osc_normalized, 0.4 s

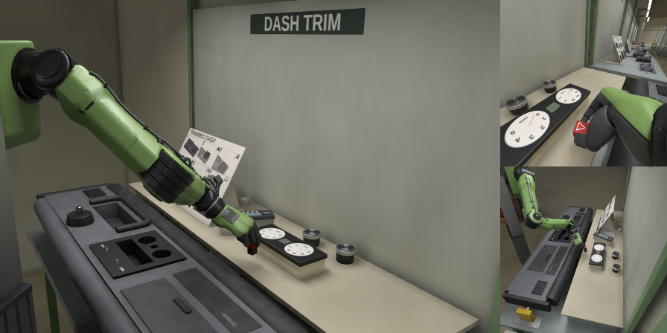R 304 -565 947, 44 -27 -85, -48 -88 3, 11, tips 15 28 124, 15 63 125, 6 44 64, -10 42 57. Base. Camera -879 -794 1505, 94 19 -27, 20 -98 1

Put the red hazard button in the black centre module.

[0.141, 0.179, 0.054, 0.041, 0.023, 0.438, 1.00, 0.000, 0.000, 0.000, 0.000, 0.000, 0.000, 0.000, 0.006, -0.005, 0.000, 0.006, -0.004, 0.000, 0.000, 0.000]
